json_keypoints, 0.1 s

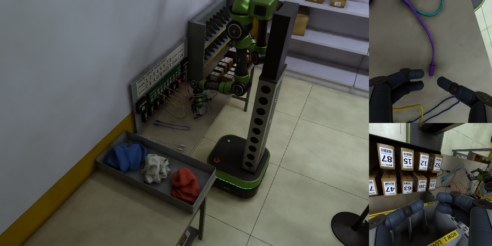R 299 -322 314, 11 46 -88, -24 87 43, 22, tips 0 -20 130, 12 18 131, -12 19 130. L 309 256 37, 10 7 -99, -78 62 -4, 22, tips 0 20 129, 12 -19 130, -12 -19 130. Base. Camera -423 1809 1490, 35 -66 -67, -88 -48 1
{"right": {"points": [286.4, -377.3, 420.2, 304.1, -340.2, 305.6, 294.0, -303.8, 323.4], "thumb": [0.0, -20.0, 129.5], "index": [11.5, 18.4, 130.6], "middle": [-11.5, 19.1, 130.4]}, "left": {"points": [296.8, 247.3, 156.4, 292.7, 268.9, 36.5, 325.4, 242.7, 38.0], "thumb": [0.0, 20.1, 129.3], "index": [11.5, -19.1, 130.4], "middle": [-11.5, -18.6, 130.3]}, "base": [0.0, 0.0, 0.000]}

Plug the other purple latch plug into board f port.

{"right": {"points": [286.2, -377.3, 420.3, 303.9, -340.1, 305.7, 293.9, -303.9, 323.4], "thumb": [0.0, -20.2, 129.6], "index": [11.5, 18.7, 130.7], "middle": [-11.5, 19.2, 130.5]}, "left": {"points": [293.0, 247.1, 134.0, 288.9, 268.8, 14.2, 321.6, 242.2, 15.7], "thumb": [0.0, 20.8, 128.7], "index": [11.5, -19.5, 130.4], "middle": [-11.5, -18.3, 130.3]}, "base": [0.0, -0.2, 0.000]}
